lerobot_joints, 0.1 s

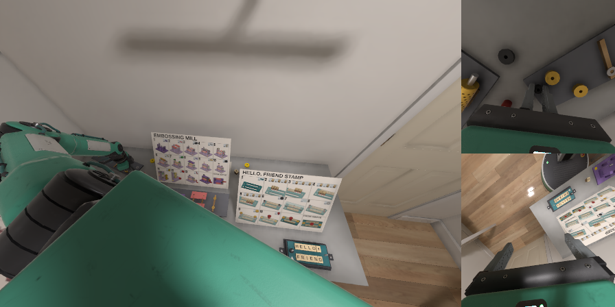R joints 48 77 -25 126 -83 115 -134, 406 -410 495, 0 0 -100, 0 100 0, 110. L joints 16 81 -74 59 120 -37 -76, 269 801 22, 0 0 -100, 61 80 0, 16. Torso joints 839. Base. Head 29 52. Camera 119 37 824, 54 30 -78, 48 -88 0
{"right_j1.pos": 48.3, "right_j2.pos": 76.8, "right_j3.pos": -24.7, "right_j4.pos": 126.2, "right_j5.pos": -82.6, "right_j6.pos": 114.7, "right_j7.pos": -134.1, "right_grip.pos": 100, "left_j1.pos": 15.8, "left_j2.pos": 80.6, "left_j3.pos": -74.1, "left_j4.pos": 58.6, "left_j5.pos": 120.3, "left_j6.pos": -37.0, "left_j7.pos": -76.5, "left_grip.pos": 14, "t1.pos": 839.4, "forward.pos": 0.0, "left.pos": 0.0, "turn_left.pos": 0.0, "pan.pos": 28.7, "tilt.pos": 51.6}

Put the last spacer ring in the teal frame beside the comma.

{"right_j1.pos": 48.2, "right_j2.pos": 76.8, "right_j3.pos": -24.7, "right_j4.pos": 126.3, "right_j5.pos": -82.5, "right_j6.pos": 114.6, "right_j7.pos": -134.1, "right_grip.pos": 100, "left_j1.pos": 15.7, "left_j2.pos": 83.3, "left_j3.pos": -73.9, "left_j4.pos": 61.9, "left_j5.pos": 119.9, "left_j6.pos": -37.0, "left_j7.pos": -75.1, "left_grip.pos": 0, "t1.pos": 839.4, "forward.pos": 0.1, "left.pos": 0.1, "turn_left.pos": 0.0, "pan.pos": 28.7, "tilt.pos": 51.6}
